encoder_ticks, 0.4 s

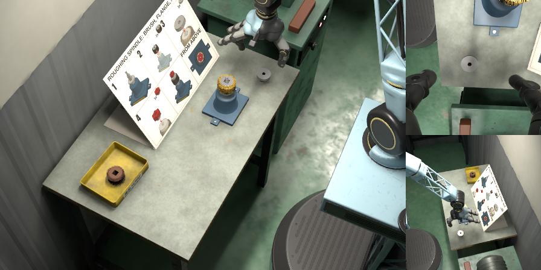R joints 33 17 12 127 -6 36 -14, 515 -183 153, 0 0 -100, 100 -5 0, 112, tips 0 -69 176, 30 125 157, 0 66 178, -30 123 159. Torso joints 472. Camera 135 1018 1656, 23 -48 -85, -90 -43 0
2418,2243,2183,3495,1984,2461,1892,112,0,-69,176,30,125,157,0,66,178,-30,123,159,472

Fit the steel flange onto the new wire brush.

2425,2277,2169,3507,1970,2414,1884,94,0,-59,176,30,124,157,0,57,178,-30,125,157,472
